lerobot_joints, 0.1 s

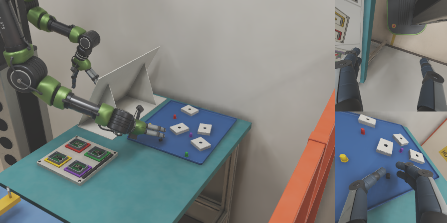R joints -8 2 67 54 -72 -12, 524 -6 905, 63 60 -49, 77 -49 41, 22, tips 0 -20 146, 12 18 147, -12 19 147. L joints -4 -49 124 0 -108 -1, 100 220 945, 12 -1 -99, -99 9 -12, 126, tips 0 75 145, 12 -74 147, -12 -74 147. Torso joints 832. Base. Camera 872 -1138 1695, -23 83 -50, 96 27 1
{"right_j1.pos": -7.6, "right_j2.pos": 2.4, "right_j3.pos": 66.7, "right_j4.pos": 53.6, "right_j5.pos": -71.8, "right_j6.pos": -12.1, "right_grip.pos": 17, "right_thumb_x.pos": 0.0, "right_thumb_y.pos": -20.2, "right_thumb_z.pos": 145.7, "right_index_x.pos": 11.5, "right_index_y.pos": 18.4, "right_index_z.pos": 146.8, "right_middle_x.pos": -11.5, "right_middle_y.pos": 19.2, "right_middle_z.pos": 146.8, "left_j1.pos": -4.3, "left_j2.pos": -49.2, "left_j3.pos": 124.2, "left_j4.pos": -0.3, "left_j5.pos": -108.0, "left_j6.pos": -0.7, "left_grip.pos": 100, "left_thumb_x.pos": 0.0, "left_thumb_y.pos": 75.2, "left_thumb_z.pos": 145.4, "left_index_x.pos": 11.5, "left_index_y.pos": -74.1, "left_index_z.pos": 146.5, "left_middle_x.pos": -11.5, "left_middle_y.pos": -74.1, "left_middle_z.pos": 146.5, "t1.pos": 831.7, "forward.pos": 0.0, "left.pos": 0.0, "turn_left.pos": 0.0}

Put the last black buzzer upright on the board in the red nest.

{"right_j1.pos": -6.4, "right_j2.pos": 3.8, "right_j3.pos": 63.8, "right_j4.pos": 54.3, "right_j5.pos": -73.8, "right_j6.pos": -16.6, "right_grip.pos": 18, "right_thumb_x.pos": 0.0, "right_thumb_y.pos": -20.6, "right_thumb_z.pos": 145.4, "right_index_x.pos": 11.5, "right_index_y.pos": 18.7, "right_index_z.pos": 146.9, "right_middle_x.pos": -11.5, "right_middle_y.pos": 19.5, "right_middle_z.pos": 146.1, "left_j1.pos": -4.3, "left_j2.pos": -49.2, "left_j3.pos": 124.2, "left_j4.pos": -0.4, "left_j5.pos": -108.0, "left_j6.pos": -0.7, "left_grip.pos": 100, "left_thumb_x.pos": 0.0, "left_thumb_y.pos": 75.2, "left_thumb_z.pos": 145.4, "left_index_x.pos": 11.5, "left_index_y.pos": -74.1, "left_index_z.pos": 146.5, "left_middle_x.pos": -11.5, "left_middle_y.pos": -74.1, "left_middle_z.pos": 146.5, "t1.pos": 831.7, "forward.pos": 0.0, "left.pos": 0.1, "turn_left.pos": 0.0}
